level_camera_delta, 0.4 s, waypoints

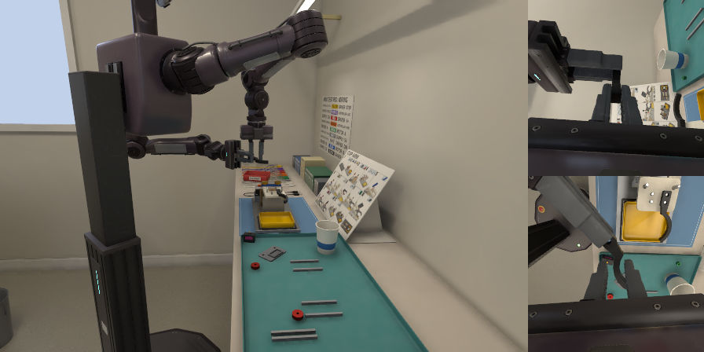R -25 212 1032, 0 100 0, 98 0 21, 22. L -49 218 1078, 74 0 -67, 0 100 0, 12. Base. Camera 1349, 0 26 97, 100 -2 0

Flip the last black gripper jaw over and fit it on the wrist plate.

R500500500500500500488 L500500500500500500495 B500500500
